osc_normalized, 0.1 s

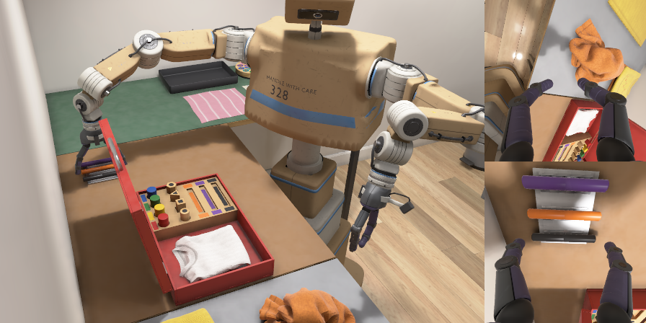R 470 -506 51, -1 1 -100, -82 58 1, 126, tips 0 -74 146, 0 74 147. L 452 351 146, 43 -3 -90, 89 -10 44, 40, tips 0 28 146, 0 -28 147. Base. Camera 1282 555 905, -70 -45 -55, -54 84 1

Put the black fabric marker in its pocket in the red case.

[-0.001, -0.001, -0.011, 0.000, 0.000, 0.000, -1.00, 0.000, 0.000, 0.000, 0.000, 0.000, 0.000, 0.000, 0.000, 0.000, 0.000, 0.000, 0.000, 0.37, 0.000, 0.000, 0.000, 0.000, 0.000, 0.000, 0.000, 0.000, 0.000]
